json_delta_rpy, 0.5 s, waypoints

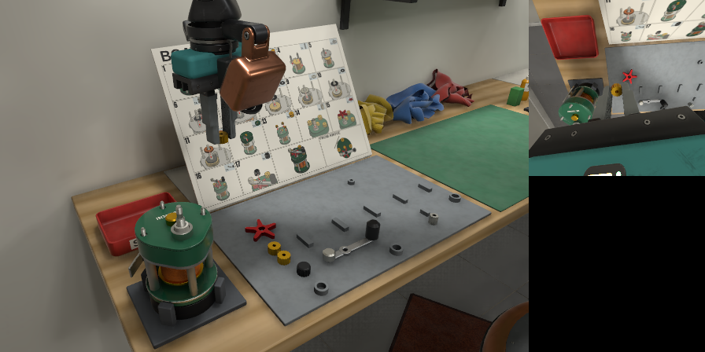R 804 160 174, 0 1 -100, -52 -85 -1, 19. Camera 579 667 409, 26 -83 -49, -96 -29 -2

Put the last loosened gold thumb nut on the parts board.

{"arm": {"position": {"x": -9.8, "y": -30.5, "z": -122.6}, "rotation": {"roll": -0.5, "pitch": -0.2, "yaw": -9.7}, "grip": 0.13}}
